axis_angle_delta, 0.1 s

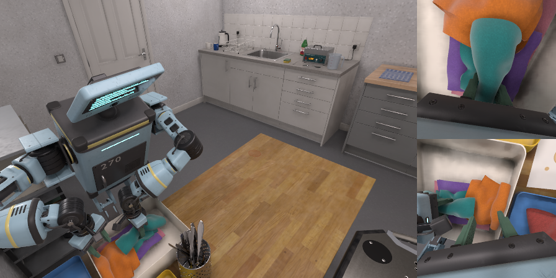R 361 -246 895, 5 14 -99, 39 -91 -12, 48. L 331 -96 796, 0 0 -100, -100 -3 0, 32. Base. Camera 996 -296 1651, -60 59 -54, 72 70 -4

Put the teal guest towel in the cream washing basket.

right position: -0.2 0.1 -0.1; rotation: 0.34 -0.12 0.93 5.7
left position: 0.0 0.0 0.0; gripper: 3.2
